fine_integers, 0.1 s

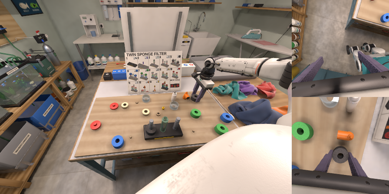R 416 -594 882, 0 0 -100, 92 -39 0, 54. L 231 335 1129, 0 0 -100, 0 -100 0, 128. Base. Head -29 44. Camera 142 -39 1376, 63 -34 -70, -48 -88 0
41588,-59423,88150,-26186,-17330,59,5384,23088,33487,112907,-31415,13,6,12800,0,0,0,-5006,7694

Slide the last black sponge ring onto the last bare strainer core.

41586,-59422,88850,-26190,-17338,31,4384,23088,33487,112909,-31414,12,5,12800,0,4,0,-5003,7694
